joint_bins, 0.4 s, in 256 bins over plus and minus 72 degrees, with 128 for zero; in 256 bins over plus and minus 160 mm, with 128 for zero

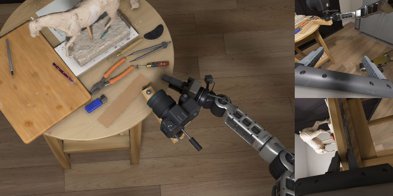R joints 36 59 -34 66 -13 19 -13, 645 -467 840, 97 23 0, 0 0 -100, 20. L joints 34 45 -11 135 -77 75 -38, 328 80 939, 10 -90 -43, -95 4 -32, 110. Torso joints 236. Camera 299 119 2293, 22 -31 -92, -76 -64 4

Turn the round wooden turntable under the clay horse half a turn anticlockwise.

128 128 128 128 128 128 128 125 128 128 128 128 128 128 128 255 128
